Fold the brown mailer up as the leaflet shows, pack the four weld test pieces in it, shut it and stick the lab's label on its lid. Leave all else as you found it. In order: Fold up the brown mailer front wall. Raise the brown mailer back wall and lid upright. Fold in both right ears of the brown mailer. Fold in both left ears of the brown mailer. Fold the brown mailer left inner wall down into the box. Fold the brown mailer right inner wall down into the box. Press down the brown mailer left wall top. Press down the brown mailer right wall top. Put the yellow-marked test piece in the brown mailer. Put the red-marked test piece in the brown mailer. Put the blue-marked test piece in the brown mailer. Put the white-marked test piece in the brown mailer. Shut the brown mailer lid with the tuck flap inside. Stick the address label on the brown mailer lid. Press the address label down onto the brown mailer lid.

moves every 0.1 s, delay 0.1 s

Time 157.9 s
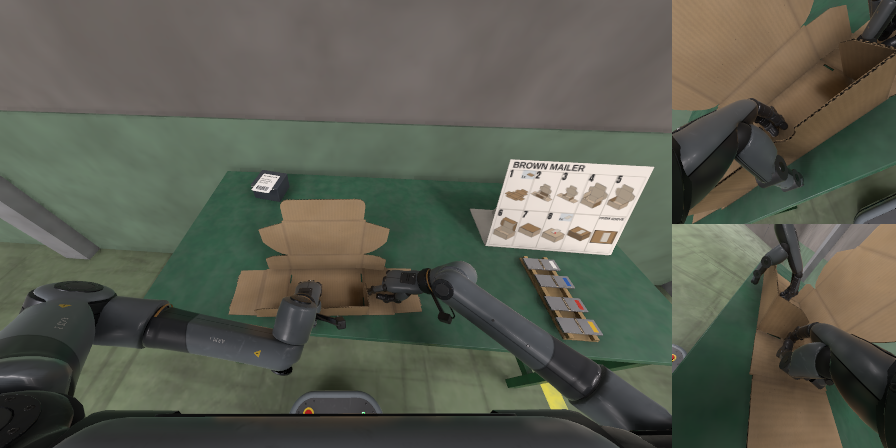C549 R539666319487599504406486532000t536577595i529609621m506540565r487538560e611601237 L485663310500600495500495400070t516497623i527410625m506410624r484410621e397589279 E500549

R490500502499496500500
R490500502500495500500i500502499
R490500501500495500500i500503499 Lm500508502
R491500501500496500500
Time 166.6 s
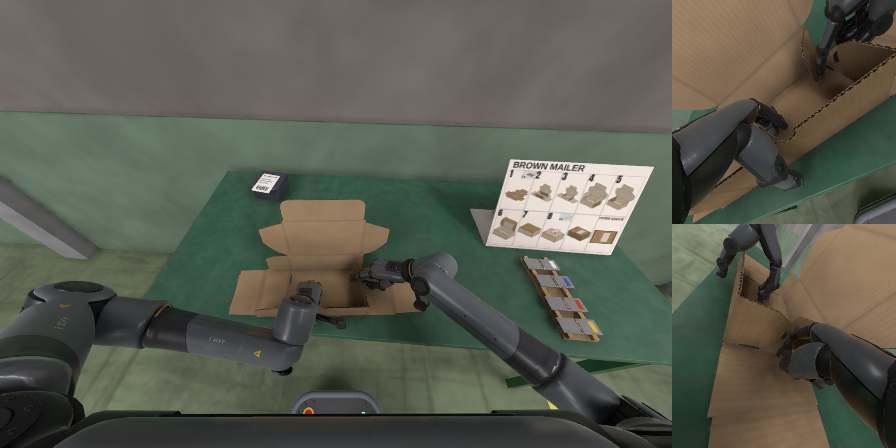C549 R530666328488599506413486547000t536577595i529609621m506540565r487538560e604608242 L485663310500600495500495400070t516497623i528410625m506410624r484410621e397589279 E500549

hold
Ri500503499
R499501501
hold
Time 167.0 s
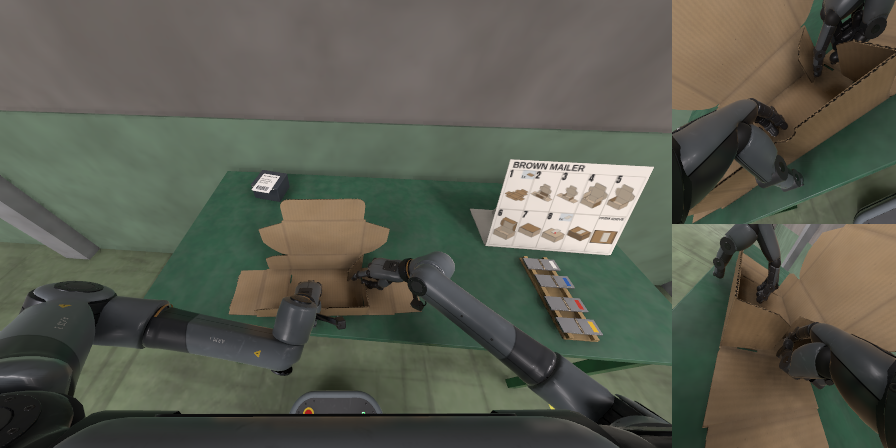C549 R530666328488599506413486547000t536577595i529609621m506540565r487538560e603608242 L485663310500600495500495400070t516497623i528410625m506410624r484410621e397589279 E500549

hold
R510501496500499500500i500503499 Lm500508502
R520502493500497500500
R521501496500496500500
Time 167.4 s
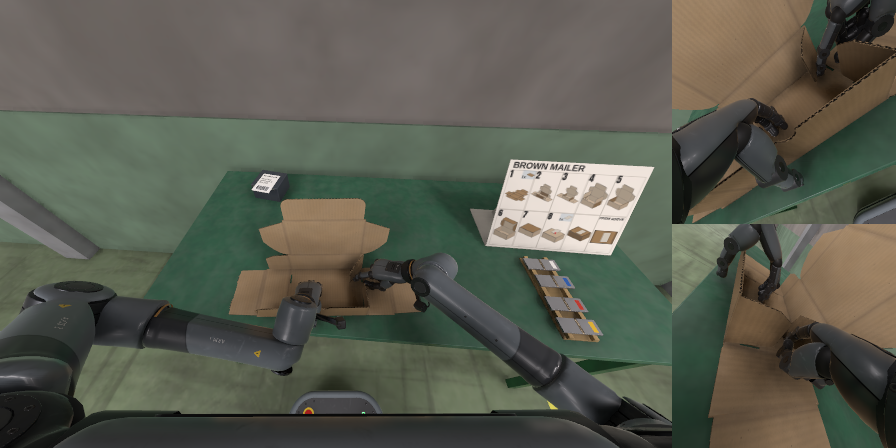C549 R534666327487599506412486546000t536577595i530611620m506540565r487538560e607606240 L485663309500600495500495400070t516497623i528410625m506410624r484410621e398589279 E500549

R517499501500496500500
R516498504500497500500i500499500
R516497504499497499500
R514492498499501499500
